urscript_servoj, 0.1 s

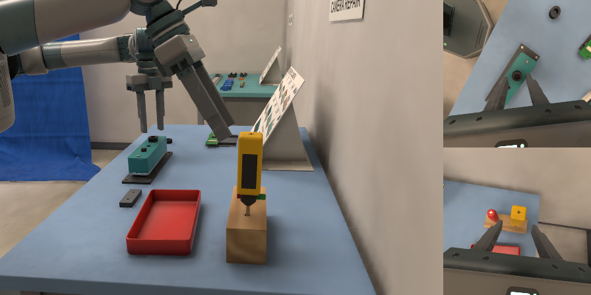R joints 107 59 -90 75 -99 79 -154, 757 -557 240, 49 -9 -87, -18 -98 0, 74. L joints 95 10 -85 91 94 -96 -158, 585 -42 112, 0 0 -100, 86 52 0, 44. Torso joints 564. Camera 695 -1205 402, 8 95 -30, 100 -9 0
servoj([1.8640, 1.0347, -1.5693, 1.3084, -1.7234, 1.3799, -2.6813]) # right
rq_move(107) # right
servoj([1.6500, 0.1829, -1.4797, 1.5907, 1.6467, -1.6738, -2.7529]) # left
rq_move(167) # left
set_torso([0.564])

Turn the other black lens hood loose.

servoj([1.8531, 1.0392, -1.5684, 1.3162, -1.7275, 1.3711, -2.6763]) # right
servoj([1.6234, 0.1858, -1.4961, 1.5979, 1.6214, -1.6529, -2.7511]) # left
set_torso([0.571])
